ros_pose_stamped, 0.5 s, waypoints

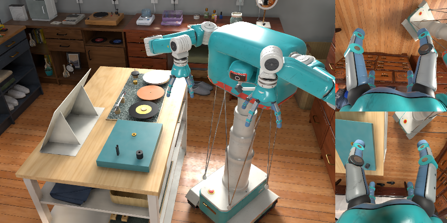R 410 -79 321, 0 0 -100, 0 100 0, 126, tips 0 -73 123, 72 0 123, 0 72 123, -72 0 123. L 403 333 396, 0 0 -100, 0 -100 0, 126, tips 0 73 123, 73 0 123, 0 -73 123, -73 0 123. Base. Camera 1179 789 1026, -51 -64 -58, -77 64 -3
right_pose: {position: {x: 0.4100, y: -0.0792, z: 0.3208}, orientation: {x: 0.000, y: -1.000, z: 0.000, w: 0.000}}
right_gripper: {position: 0.1261}
right_thumb: {thumb_x: 0.0000, thumb_y: -0.0726, thumb_z: 0.1232}
right_index: {index_x: 0.0724, index_y: 0.0000, index_z: 0.1233}
right_middle: {middle_x: 0.0000, middle_y: 0.0724, middle_z: 0.1233}
right_ring: {ring_x: -0.0724, ring_y: 0.0000, ring_z: 0.1233}
left_pose: {position: {x: 0.4025, y: 0.3325, z: 0.3961}, orientation: {x: 1.000, y: 0.000, z: -0.001, w: 0.000}}
left_gripper: {position: 0.1261}
left_thumb: {thumb_x: 0.0000, thumb_y: 0.0727, thumb_z: 0.1231}
left_index: {index_x: 0.0728, index_y: 0.0000, index_z: 0.1231}
left_middle: {middle_x: 0.0000, middle_y: -0.0728, middle_z: 0.1231}
left_ring: {ring_x: -0.0728, ring_y: 0.0000, ring_z: 0.1231}
base: {forward: 0.0000, left: 0.0000, turn_left: 0.000}

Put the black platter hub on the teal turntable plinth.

right_pose: {position: {x: 0.4108, y: -0.0781, z: 0.3207}, orientation: {x: 0.000, y: -1.000, z: 0.000, w: 0.000}}
right_thumb: {thumb_x: 0.0000, thumb_y: -0.0725, thumb_z: 0.1232}
right_middle: {middle_x: 0.0000, middle_y: 0.0723, middle_z: 0.1233}
left_pose: {position: {x: 0.4022, y: 0.3329, z: 0.3961}, orientation: {x: 1.000, y: 0.000, z: 0.000, w: 0.000}}
base: {forward: 0.0070, left: 0.0028, turn_left: -0.052}
